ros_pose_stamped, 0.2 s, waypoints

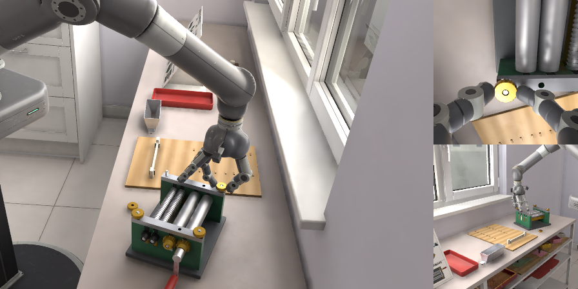R 633 262 149, 0 0 -100, -100 -9 0, 25, tips 0 -26 175, 30 103 174, 0 23 178, -30 98 176. Base. Camera 961 -597 858, -32 78 -54, 89 44 10
pose: {position: {x: 0.6328, y: 0.2618, z: 0.1491}, orientation: {x: -0.739, y: 0.674, z: -0.002, w: 0.001}}
gripper: {position: 0.0247}
thumb: {thumb_x: 0.0000, thumb_y: -0.0255, thumb_z: 0.1755}
index: {index_x: 0.0303, index_y: 0.1025, index_z: 0.1738}
middle: {middle_x: 0.0000, middle_y: 0.0225, middle_z: 0.1779}
ring: {ring_x: -0.0303, ring_y: 0.0981, ring_z: 0.1756}
base: {forward: 0.0000, left: 0.0000, turn_left: 0.000}

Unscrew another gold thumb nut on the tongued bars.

pose: {position: {x: 0.6329, y: 0.2622, z: 0.1490}, orientation: {x: -0.701, y: 0.713, z: -0.002, w: 0.001}}
gripper: {position: 0.0299}
thumb: {thumb_x: 0.0000, thumb_y: -0.0290, thumb_z: 0.1754}
index: {index_x: 0.0303, index_y: 0.1039, index_z: 0.1735}
middle: {middle_x: 0.0000, middle_y: 0.0255, middle_z: 0.1779}
ring: {ring_x: -0.0303, ring_y: 0.0980, ring_z: 0.1756}
